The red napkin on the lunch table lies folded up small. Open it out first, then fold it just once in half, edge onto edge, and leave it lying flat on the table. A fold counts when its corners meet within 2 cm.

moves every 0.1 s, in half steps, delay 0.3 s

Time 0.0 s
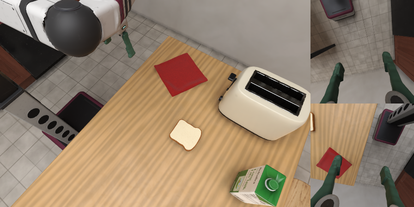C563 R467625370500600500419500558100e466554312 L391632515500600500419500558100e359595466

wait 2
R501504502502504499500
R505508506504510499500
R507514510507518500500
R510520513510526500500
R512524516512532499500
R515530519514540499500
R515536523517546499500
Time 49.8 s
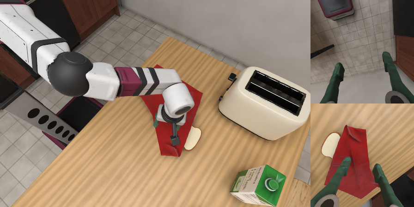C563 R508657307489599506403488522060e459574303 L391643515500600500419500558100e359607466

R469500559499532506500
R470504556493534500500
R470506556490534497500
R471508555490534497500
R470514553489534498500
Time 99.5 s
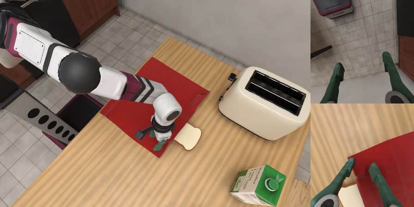C563 R499671294482596479469515594040e461578307 L391665515500600500419500558100e359629466

R500498493490468507500
R498498494492468509500
R498500494492468509500
R498500494490468507500
R498502497490468507500
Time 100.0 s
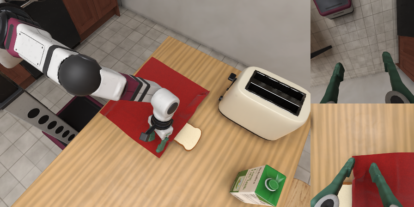C563 R499671292485592464440520578040e460579306 L391665515500600500419500558100e359629466

R499500498492468509500
R500500500492468509500
R500500500490468507500
R503500500492468506500
R504500499492468506500
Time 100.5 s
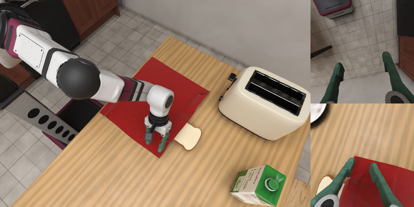C563 R498671291490588453418520554040e459580305 L391665515500600500419500558100e359629466

R506500501491468504500
R507500502491466504500
R506500501491466504500
R503502500491468504500
R498504501490468503500
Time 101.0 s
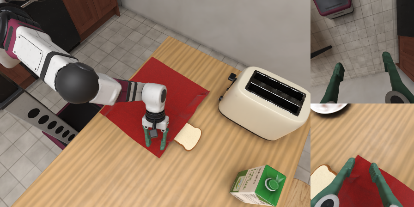C563 R499671291501583444404517524040e458582303 L391665515500600500419500558100e359629466

R497504502490466503500
R495504504492466503500
R495506504491468502500
R496504505490468500500
R498504507492466499500
